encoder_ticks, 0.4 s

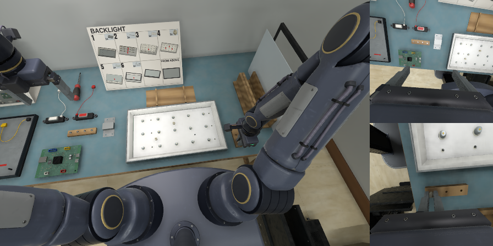R joints 8 29 -19 137 -53 12 -61, 279 -293 33, -1 0 -100, 100 -1 -1, 11. L joints 2 3 -5 94 -20 81 -4, 388 339 334, 0 0 -100, 0 -100 0, 110. Torso joints 541. Base. Head -8 62. Camera 36 -9 736, 47 -7 -88, -15 -99 0
2134,2379,1836,3606,1444,2185,1356,11,2069,2086,1990,3120,1822,2965,2003,110,541,0,0,2048,1951,2752

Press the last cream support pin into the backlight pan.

2159,2297,1915,3613,1512,2277,1304,6,2069,2086,1990,3120,1822,2965,2003,110,541,0,0,2048,1952,2751
